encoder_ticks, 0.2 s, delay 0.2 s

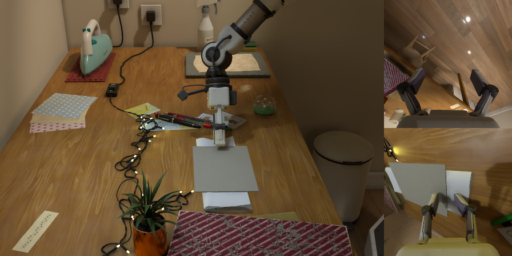R joints 89 33 45 -136 47 -21, 657 -508 773, 34 37 -87, -60 -63 -50, 43. L joints 122 0 68 0 -53 0, 680 247 1002, 0 0 -100, 0 100 0, 96. Torso joints 699. Camera 1439 154 1366, -63 -61 -48, -70 72 0
3055,2426,2564,497,2581,1804,43,3436,2048,2825,2047,1441,2050,96,699

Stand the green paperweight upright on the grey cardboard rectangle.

3162,2436,2654,404,2551,1859,77,3436,2048,2825,2047,1441,2049,96,699
